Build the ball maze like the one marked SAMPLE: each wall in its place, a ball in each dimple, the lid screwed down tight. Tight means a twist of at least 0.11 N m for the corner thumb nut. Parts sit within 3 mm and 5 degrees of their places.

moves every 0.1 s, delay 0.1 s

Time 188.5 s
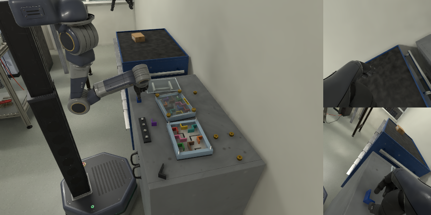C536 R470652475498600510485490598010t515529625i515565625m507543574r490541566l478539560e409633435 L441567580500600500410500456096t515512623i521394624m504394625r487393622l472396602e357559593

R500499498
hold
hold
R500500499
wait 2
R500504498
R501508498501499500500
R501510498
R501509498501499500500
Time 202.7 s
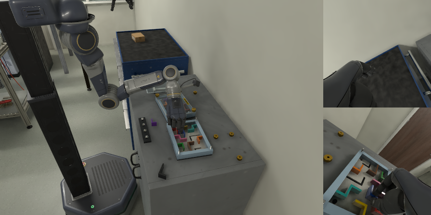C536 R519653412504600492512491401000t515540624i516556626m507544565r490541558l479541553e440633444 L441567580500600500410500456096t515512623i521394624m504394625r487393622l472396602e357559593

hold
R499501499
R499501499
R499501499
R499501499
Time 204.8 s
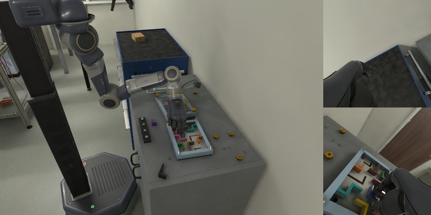C536 R519655412500600491513492401002t515535625i515560626m507544564r490542557l479541553e441632444 L441567580500600500410500456096t515512623i521394624m504394625r487393622l472396602e357559593

Rm500499507r500498506l500499503
hold
Rm499501504r500500503l500500502
Rr500500502l500500503
Rm500500502r500500502l500500502
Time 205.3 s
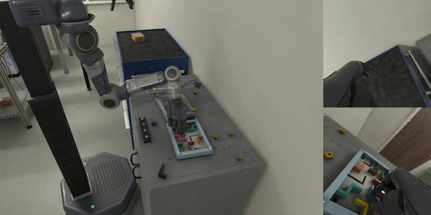C536 R519655412500600491513492401003t515534625i516560626m507543572r490540563l478540556e441632444 L441567580500600500410500456096t515512623i521394624m504394625r487393622l472396602e357559593

Rm500500502l500500502
Rr500500502l501500501
hold
R500498499
R500496499
R499494499
R499491499
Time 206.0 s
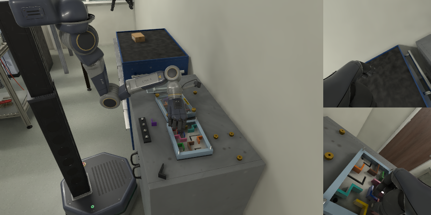C536 R519654412500600492513492401003t515534625i516560626m506543574r490540566l479540559e441632445 L441567580500600500410500456096t515512623i521394624m504394625r487393622l472396602e357559593

R500486499
R499480500500498500500
R495475502500494500500
R492476503500490500500t499497500i499503500
R488483505500486500500
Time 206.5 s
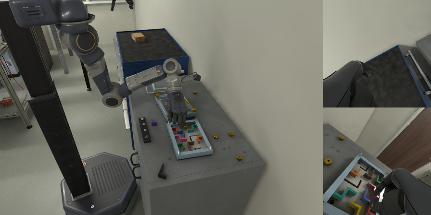C536 R518643413501600491519491402003t515534625i516560626m506543574r490540566l479540559e442632445 L441567580500600500410500456096t515512623i521394624m504394625r487393622l472396602e357559593

R487491507500483500500
R486497507500482500500
R486499507500482500500
R486500507500483500500
R487500507500483500500
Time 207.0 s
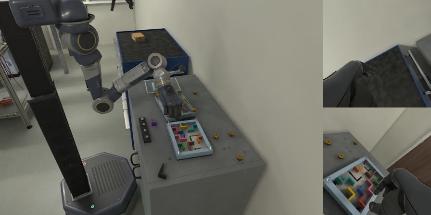C536 R511640417503600491547491412007t515531625i515563626m506543574r490540566l479540559e432635437 L441567580500600500410500456096t515512623i521394624m504394625r487393622l472396602e357559593

R487500507501483500500
R487500507501483500500
R487500506500483499500
R486500506500483499500
R486500506501483500500
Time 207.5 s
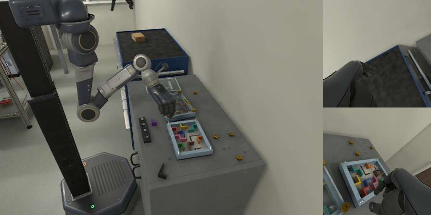C536 R505640421506600493573490432007t515531625i515563626m506543574r490540566l479540559e420635423 L441567580500600500410500456096t515512623i521394624m504394625r487393622l472396602e357559593

R487499505501483500500
R487499505500482500500e479489470
R486500506500482500500
R486500506500483500500
R486500506501483499500
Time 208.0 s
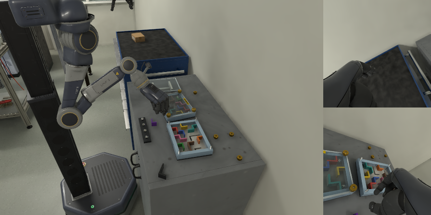C536 R497640426509600496592490463007t515531625i515563626m506543574r490540566l479540559e405628404 L441567580500600500410500456096t515512623i521394624m504394625r487393622l472396602e357559593

R486501507501482499500
R486505507501482500500
R486510507500483500500
R488516505500486500500
R492523503501490500500
